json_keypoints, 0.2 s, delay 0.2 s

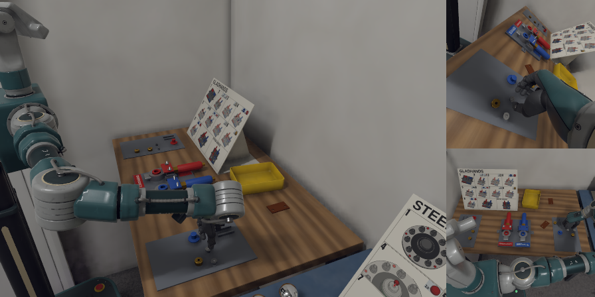R 367 -538 930, 0 -1 -100, 25 97 -1, 22, tips 15 28 125, 24 66 126, 6 65 126, -10 40 66, -21 39 59. Base. Camera 51 -1087 1530, 49 74 -46, 83 -56 -1
{"arm": {"points": [367.4, -537.6, 1050.3, 361.9, -558.8, 930.5, 372.5, -517.7, 930.2], "thumb": [15.4, 27.8, 125.0], "index": [24.2, 65.5, 125.7], "middle": [5.9, 65.0, 125.5], "ring": [-9.9, 40.5, 66.2], "little": [-21.3, 39.2, 59.3]}, "base": [0.0, 0.0, 0.000]}

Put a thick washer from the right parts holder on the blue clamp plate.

{"arm": {"points": [367.0, -535.8, 1036.1, 361.4, -557.1, 916.2, 372.1, -515.8, 915.9], "thumb": [15.4, 27.7, 125.0], "index": [24.2, 66.0, 125.7], "ring": [-10.0, 40.5, 66.4], "little": [-21.0, 39.2, 59.2]}, "base": [0.0, 0.1, 0.000]}
